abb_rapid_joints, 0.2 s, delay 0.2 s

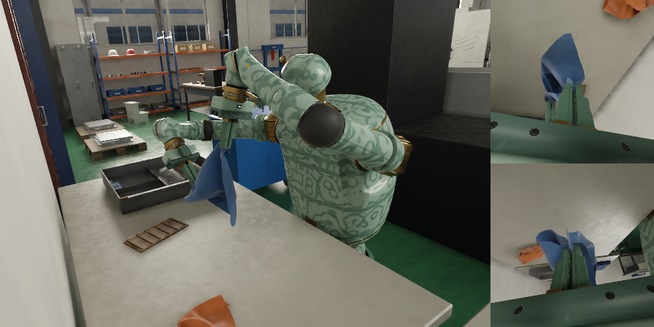R joints 96 56 -70 101 -86 96 94, 501 -175 187, -13 66 -74, -98 -20 -1, 3. L joints 128 12 -70 93 152 -135 57, 465 -1 341, 26 -9 -96, 95 20 24, 3. Torso joints 211. Base. Camera 849 753 570, -48 -82 -32, -85 52 -7
T_ROB_R: MoveAbsJ [96.3,55.7,-69.6,100.6,-86.4,96.4,94.3], vmax, fine, tool0;
T_ROB_R: g_MoveTo 2.8;
T_ROB_L: MoveAbsJ [127.7,11.9,-69.5,93.3,151.5,-135.5,57.1], vmax, fine, tool0;
T_ROB_L: g_MoveTo 2.7;
Set_torso [211.1];
Set_base [0.0,0.0,0.0];

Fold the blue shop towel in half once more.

T_ROB_R: MoveAbsJ [85.6,56.9,-62.8,107.1,-81.8,81.3,106.5], vmax, fine, tool0;
T_ROB_R: g_MoveTo 0.0;
T_ROB_L: MoveAbsJ [129.1,14.2,-70.0,91.8,151.9,-135.7,46.9], vmax, fine, tool0;
T_ROB_L: g_MoveTo 3.0;
Set_base [0.0,-0.1,0.0];
